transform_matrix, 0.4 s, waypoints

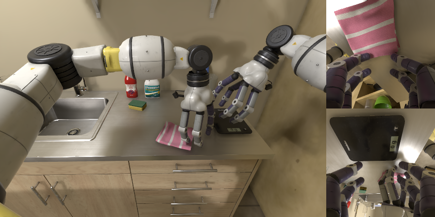R 830 -6 1022, -18 44 -88, -93 -37 0, 120, tips 30 -72 235, 29 73 235, -29 72 235, -29 -72 235. L 692 76 941, -8 -14 -99, 97 -22 -4, 65, tips 29 45 234, 29 -46 234, -29 -46 234, -29 46 234. Camera 154 33 1408, 79 31 -54, 37 -93 0
right matrix: 0.329 -0.928 -0.176 0.830 -0.816 -0.373 0.441 -0.006 -0.475 -0.002 -0.880 1.022; gripper: 0.120; thumb: 0.030 -0.072 0.235; index: 0.029 0.073 0.235; middle: -0.029 0.072 0.235; ring: -0.029 -0.072 0.235
left matrix: 0.213 0.974 -0.077 0.692 0.965 -0.222 -0.141 0.076 -0.155 -0.044 -0.987 0.941; gripper: 0.065; thumb: 0.029 0.045 0.234; index: 0.029 -0.046 0.234; middle: -0.029 -0.046 0.234; ring: -0.029 0.046 0.234

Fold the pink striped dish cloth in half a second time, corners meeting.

right matrix: 0.329 -0.928 -0.176 0.830 -0.816 -0.373 0.441 -0.006 -0.475 -0.001 -0.880 1.022; index: 0.029 0.074 0.234; middle: -0.029 0.073 0.235; ring: -0.029 -0.073 0.235
left matrix: 0.187 0.979 -0.078 0.691 0.970 -0.197 -0.145 0.076 -0.158 -0.049 -0.986 0.937; gripper: 0.075; thumb: 0.029 0.052 0.235; index: 0.029 -0.050 0.234; middle: -0.029 -0.049 0.234; ring: -0.029 0.050 0.234
